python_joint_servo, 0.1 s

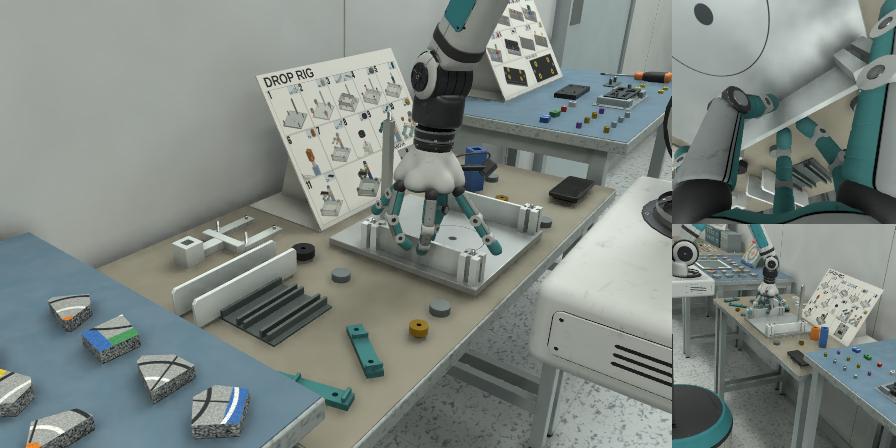R joints 18 23 129 11 30 -117, 445 -95 55, 1 10 -99, 1 100 10, 29, tips 0 -23 147, 108 -35 133, 13 18 147, -13 18 147, -112 -36 130. Torso joints 626. Base. Camera 36 642 471, 56 -71 -42, -79 -62 0
arm.servo_j([0.306, 0.400, 2.245, 0.197, 0.526, -2.042])
arm.gripper.move(0.029)
arm.move_thumb(0.000, -0.023, 0.147)
arm.move_index(0.108, -0.035, 0.133)
arm.move_middle(0.013, 0.018, 0.147)
arm.move_ring(-0.013, 0.018, 0.147)
arm.move_little(-0.112, -0.036, 0.130)
torso.move(0.626)
base.move(0.000, 0.000, 0.000)

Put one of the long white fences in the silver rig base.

arm.servo_j([0.305, 0.396, 2.247, 0.197, 0.528, -2.041])
arm.gripper.move(0.030)
arm.move_thumb(0.000, -0.024, 0.147)
arm.move_index(0.113, -0.037, 0.129)
arm.move_middle(0.013, 0.018, 0.146)
arm.move_ring(-0.014, 0.019, 0.147)
